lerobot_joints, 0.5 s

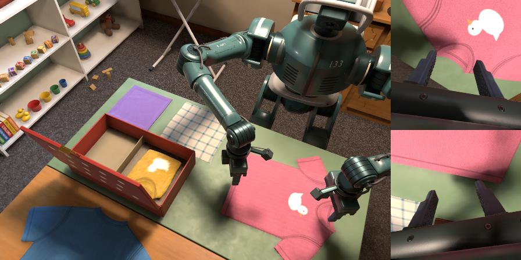R joints 107 29 -106 85 -74 84 -61, 510 -131 99, -1 0 -100, 91 42 -1, 62. L joints 101 34 -96 86 99 -91 -13, 515 164 107, 0 0 -100, -90 -43 0, 61. Torso joints 285. Base. Camera 994 -45 946, -55 -25 -79, -40 92 -1
{"right_j1.pos": 106.8, "right_j2.pos": 28.7, "right_j3.pos": -106.2, "right_j4.pos": 85.5, "right_j5.pos": -73.9, "right_j6.pos": 83.8, "right_j7.pos": -61.5, "right_grip.pos": 56, "left_j1.pos": 100.7, "left_j2.pos": 34.2, "left_j3.pos": -95.9, "left_j4.pos": 86.2, "left_j5.pos": 98.9, "left_j6.pos": -90.9, "left_j7.pos": -13.2, "left_grip.pos": 56, "t1.pos": 284.9, "forward.pos": 0.0, "left.pos": 0.0, "turn_left.pos": 0.0}

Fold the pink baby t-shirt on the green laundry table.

{"right_j1.pos": 103.6, "right_j2.pos": 23.6, "right_j3.pos": -107.7, "right_j4.pos": 76.3, "right_j5.pos": -74.4, "right_j6.pos": 81.8, "right_j7.pos": -50.5, "right_grip.pos": 52, "left_j1.pos": 97.3, "left_j2.pos": 32.2, "left_j3.pos": -97.0, "left_j4.pos": 79.3, "left_j5.pos": 96.9, "left_j6.pos": -88.1, "left_j7.pos": -33.3, "left_grip.pos": 50, "t1.pos": 285.2, "forward.pos": -0.1, "left.pos": -0.1, "turn_left.pos": 0.0}
